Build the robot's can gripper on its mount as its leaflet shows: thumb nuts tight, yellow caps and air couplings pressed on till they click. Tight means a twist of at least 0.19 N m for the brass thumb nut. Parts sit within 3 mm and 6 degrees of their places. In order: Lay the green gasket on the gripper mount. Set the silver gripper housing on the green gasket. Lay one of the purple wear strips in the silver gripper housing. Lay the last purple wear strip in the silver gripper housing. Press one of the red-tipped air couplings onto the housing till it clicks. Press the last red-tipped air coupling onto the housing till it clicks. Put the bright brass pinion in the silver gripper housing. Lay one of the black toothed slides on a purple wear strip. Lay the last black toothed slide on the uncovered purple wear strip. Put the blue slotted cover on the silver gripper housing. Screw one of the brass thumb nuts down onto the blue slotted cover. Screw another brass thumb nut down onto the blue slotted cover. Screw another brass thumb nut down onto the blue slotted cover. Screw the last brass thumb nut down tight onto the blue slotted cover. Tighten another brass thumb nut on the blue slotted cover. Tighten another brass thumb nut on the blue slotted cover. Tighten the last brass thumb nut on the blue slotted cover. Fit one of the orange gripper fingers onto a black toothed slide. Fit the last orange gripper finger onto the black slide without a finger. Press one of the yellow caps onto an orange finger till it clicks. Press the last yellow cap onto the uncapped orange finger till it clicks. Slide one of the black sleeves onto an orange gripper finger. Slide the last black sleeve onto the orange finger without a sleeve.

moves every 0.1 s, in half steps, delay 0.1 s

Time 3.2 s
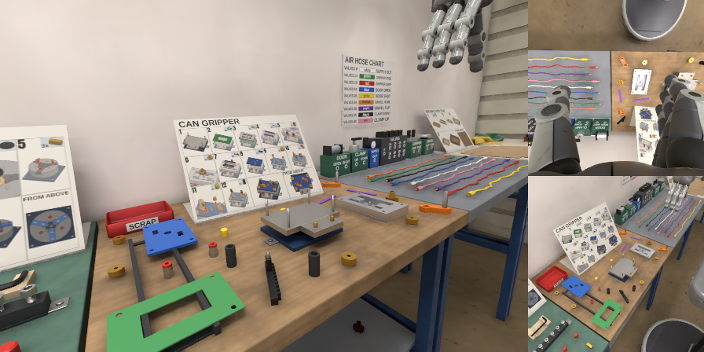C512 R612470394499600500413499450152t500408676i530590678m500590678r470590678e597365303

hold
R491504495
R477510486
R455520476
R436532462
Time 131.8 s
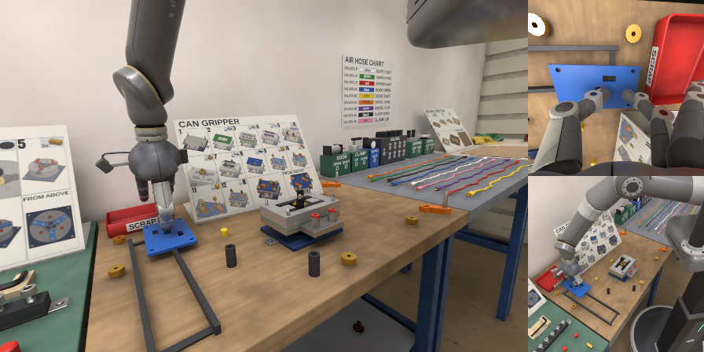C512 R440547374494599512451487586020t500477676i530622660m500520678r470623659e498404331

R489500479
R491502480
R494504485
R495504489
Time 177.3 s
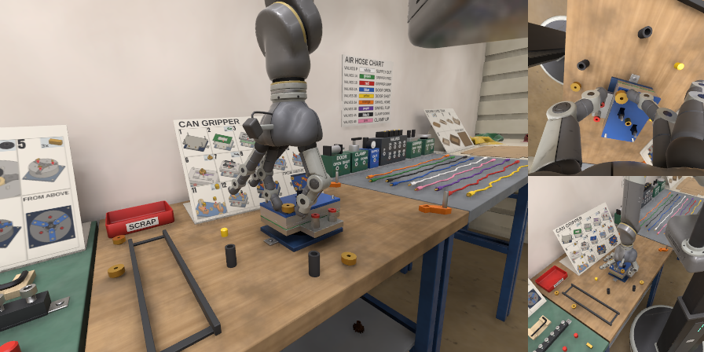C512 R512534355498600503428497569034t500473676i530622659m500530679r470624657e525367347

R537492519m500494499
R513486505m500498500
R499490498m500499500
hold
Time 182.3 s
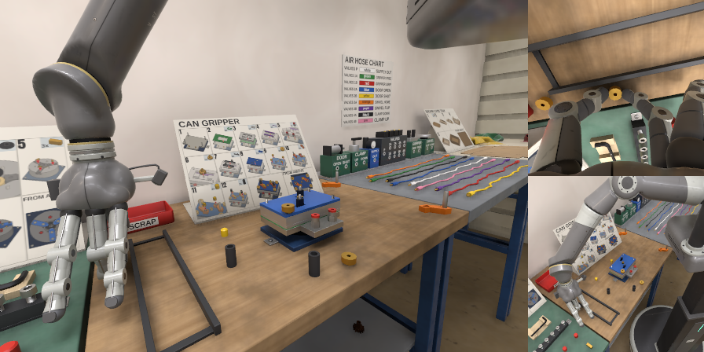C512 R433552341501600496530496405021t500475676i530621660m500520679r470624657e500411343

Rt500507497i500498501m500489495r500493506
Rt500508497i500494504m500488495r500493506
Rt500509497i500493505m500488496r500492506
Ri500496503r500492506
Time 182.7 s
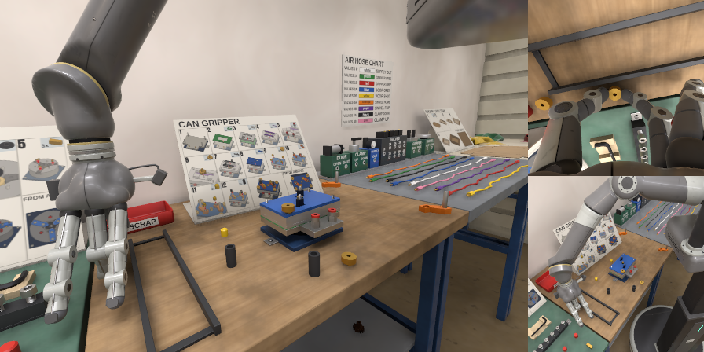C512 R433552341501600496530496405019t500476676i530615665m500518678r470619661e500411343

Ri500499501r500492506
Ri500501499r500492505
Ri500501499r500492505
Rr500492505
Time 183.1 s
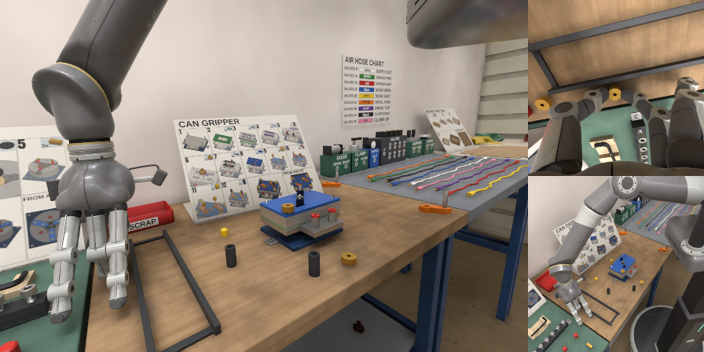C512 R433552340501600496530496405019t500476676i530608670m500518678r470610668e500411343

Rr500492505
Ri500503498r500492504
hold
R504494498
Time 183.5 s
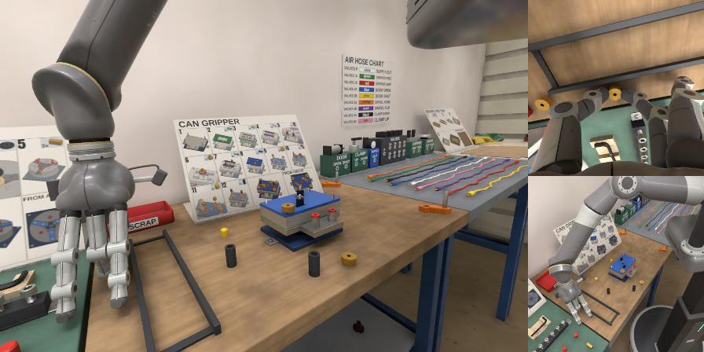C512 R433552340501600496530496405019t500476676i530604673m500518678r470600674e500411343

R504480498r500497501
R509466505
R523454512
R544448522500498500500
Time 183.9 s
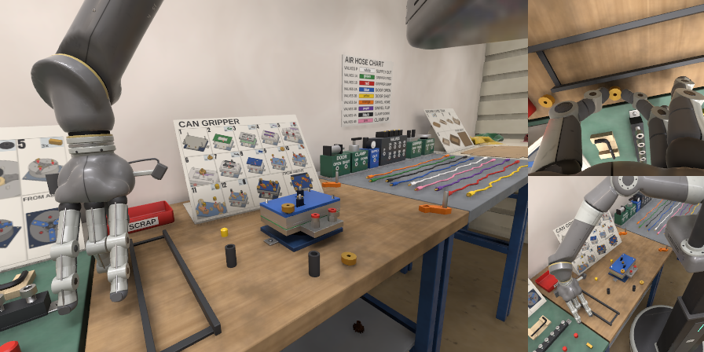C512 R434548341501600496530496405019t500476676i530604673m500518678r470595676e501407343

R569448533500496500500
R589454544
R599462553499496498500
R604470555e552436534
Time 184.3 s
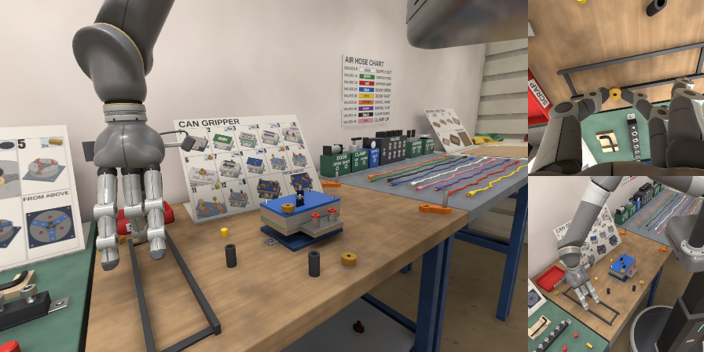C512 R448537348500600496532496405019t500476676i530604673m500518678r470595676e509391350

R605474553499496498500
R606478550
R611482550501496497500
R609484551
